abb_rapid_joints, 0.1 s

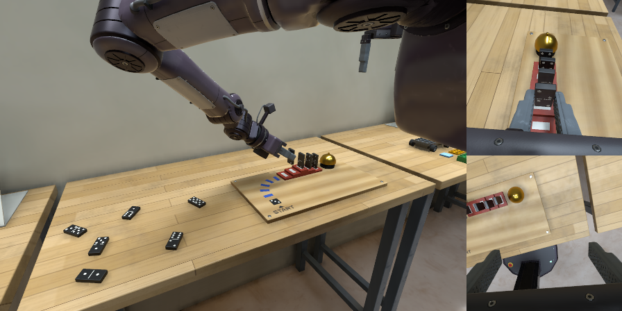R joints 133 34 -117 100 -83 34 149, 482 -174 337, 0 0 -100, 0 -100 0, 110. L joints 80 52 -115 95 -12 23 -121, 513 79 86, 16 -80 -57, -98 -19 0, 24. Torso joints 756. Base. Camera -148 397 379, 91 -19 -38, -22 -98 -2
T_ROB_R: MoveAbsJ [132.9,34.2,-117.3,100.0,-83.5,33.6,149.2], vmax, fine, tool0;
T_ROB_R: g_MoveTo 110.0;
T_ROB_L: MoveAbsJ [79.9,52.1,-115.1,95.1,-11.8,23.4,-120.8], vmax, fine, tool0;
T_ROB_L: g_MoveTo 23.6;
Set_torso [756.4];
Set_base [0.0,0.0,0.0];

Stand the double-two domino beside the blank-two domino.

T_ROB_L: MoveAbsJ [78.2,50.1,-114.9,92.9,-10.6,23.0,-120.9], vmax, fine, tool0;
T_ROB_L: g_MoveTo 21.1;
Set_base [0.0,-0.1,0.0];
